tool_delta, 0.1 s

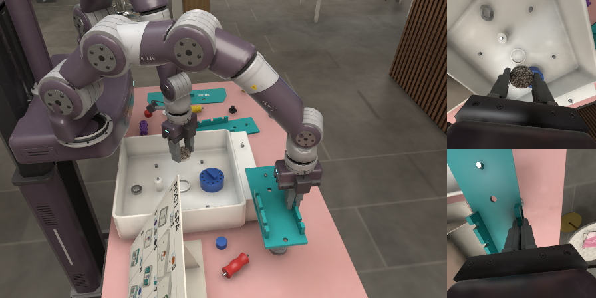R 166 664 571, 0 100 1, 99 0 13, 8. L -118 701 790, 1 100 0, 61 0 79, 46. Base. Camera 1637, 0 66 75, 100 0 0

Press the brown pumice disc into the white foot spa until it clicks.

R500499499500500500493 L501499500500500500490 B452497500
